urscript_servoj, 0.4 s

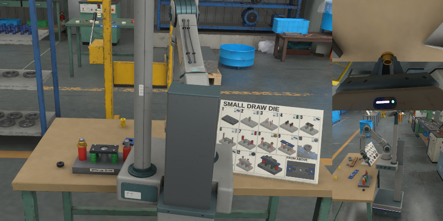R joints -19 39 -2 135 3 30 -2, 300 74 91, -39 -12 -91, 29 -96 0, 28. Torso joints 616. Base. Camera -1068 -55 809, 92 13 -37, 15 -99 3
servoj([-0.3297, 0.6727, -0.0352, 2.3620, 0.0473, 0.5240, -0.0435])
rq_move(189)
set_torso([0.616])
set_base([0.000, 0.000, 0.0000])

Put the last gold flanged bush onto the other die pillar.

servoj([-0.5688, 0.5957, 0.0276, 2.3035, -0.0298, 0.6593, 0.0230])
rq_move(212)
set_base([0.000, 0.000, 0.0001])
